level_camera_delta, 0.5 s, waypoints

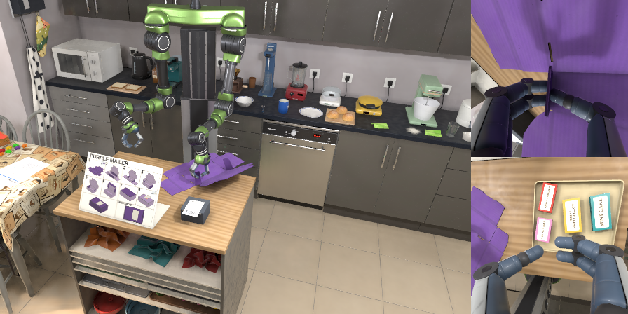R -558 1098 1869, 7 94 -32, -98 13 16, 16, tips 0 -17 130, 12 16 131, -12 16 131. L -172 1200 1723, -23 91 -35, 83 37 41, 0, tips 0 7 128, 12 -8 130, -12 -7 130. Base. Camera 1249, 2 52 85, 100 -4 0

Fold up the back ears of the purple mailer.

R500500500500500500501t500500500i500500500m500500500 L457500514501542493500t500489494i500512492m500509494 B500500500
